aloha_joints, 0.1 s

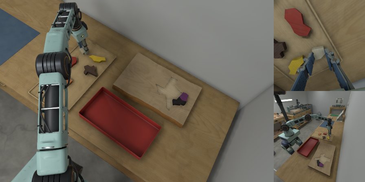R joints -40 69 -10 40 2 66 53, 625 402 38, 16 -5 -99, 29 96 0, 35. Torso joints 380. Base. Camera 54 -160 1015, 46 16 -87, 53 -84 12
[-0.704, 1.203, -0.174, 0.699, 0.033, 1.149, 0.926, 0.26, 0.380, 0.000, 0.000, 0.000]

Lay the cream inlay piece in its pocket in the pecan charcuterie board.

[-0.703, 1.199, -0.174, 0.698, 0.033, 1.153, 0.925, 0.01, 0.380, 0.000, 0.000, 0.000]
